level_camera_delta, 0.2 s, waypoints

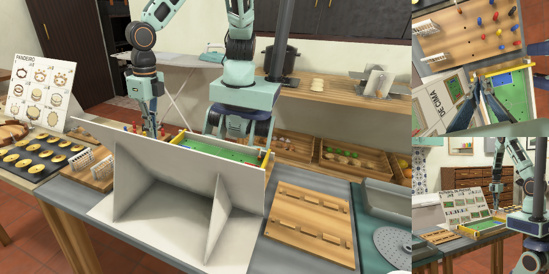R -167 349 627, -1 100 0, 43 1 90, 4. Base. Camera 1296, 1 50 86, 100 -1 0

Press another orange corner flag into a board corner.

R529511487500500499497 B500500500
